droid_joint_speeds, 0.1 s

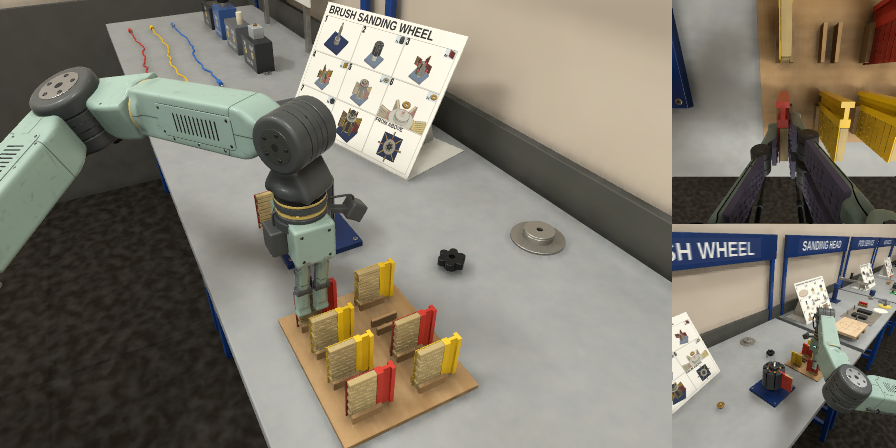R joints -56 106 78 112 71 94 -59, 663 -25 913, 0 0 -100, 0 -100 0, 8. Torso joints 596. Base. Camera 500 -479 1396, 33 73 -60, 90 -43 -2

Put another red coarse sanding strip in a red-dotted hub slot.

[0.00, 0.05, -0.07, -0.04, -0.07, 0.05, 0.01, 1.00, 0.001, 0.000, 0.000, 0.00]
